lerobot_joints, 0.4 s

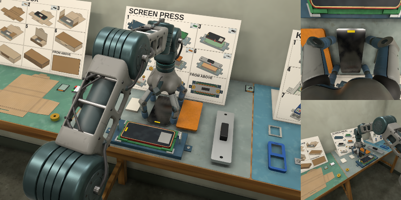R joints -9 -1 49 65 0 66 -52, 713 120 16, 0 0 -100, 46 89 0, 117, tips 0 -68 157, 68 0 157, 0 68 157, -68 0 157. Torso joints 505. Camera 21 -275 647, 67 43 -60, 55 -83 2
{"j1.pos": -9.3, "j2.pos": -1.4, "j3.pos": 49.2, "j4.pos": 64.8, "j5.pos": -0.1, "j6.pos": 66.2, "j7.pos": -51.6, "grip.pos": 73, "thumb_x.pos": 0.0, "thumb_y.pos": -67.8, "thumb_z.pos": 157.5, "index_x.pos": 67.9, "index_y.pos": 0.0, "index_z.pos": 157.4, "middle_x.pos": 0.0, "middle_y.pos": 68.4, "middle_z.pos": 157.3, "ring_x.pos": -68.3, "ring_y.pos": 0.0, "ring_z.pos": 157.0, "t1.pos": 505.3}

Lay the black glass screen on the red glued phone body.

{"j1.pos": -9.3, "j2.pos": -1.4, "j3.pos": 49.3, "j4.pos": 64.8, "j5.pos": -0.3, "j6.pos": 66.1, "j7.pos": -51.5, "grip.pos": 61, "thumb_x.pos": 0.0, "thumb_y.pos": -56.9, "thumb_z.pos": 157.5, "index_x.pos": 53.2, "index_y.pos": 0.0, "index_z.pos": 157.5, "middle_x.pos": 0.0, "middle_y.pos": 55.4, "middle_z.pos": 157.3, "ring_x.pos": -54.4, "ring_y.pos": 0.0, "ring_z.pos": 157.0, "t1.pos": 505.2}
